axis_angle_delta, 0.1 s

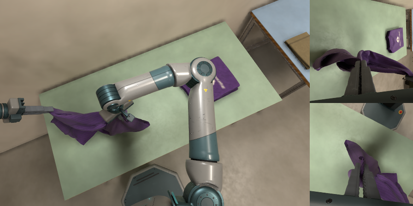R 488 -94 406, 0 1 -100, -29 96 1, 8. L 663 209 416, 0 -64 -77, 0 -77 64, 3. Base. Camera 214 -159 1234, 31 -11 -94, -41 -91 -3

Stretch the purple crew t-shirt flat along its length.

right position: 0.1 -0.2 0.3; rotation: -0.50 0.09 0.86 0.7; gripper: 0.8
left position: 0.0 0.1 0.1; rotation: 0.21 0.83 -0.51 0.1; gripper: 0.0
base: 0.0 0.0 0.0
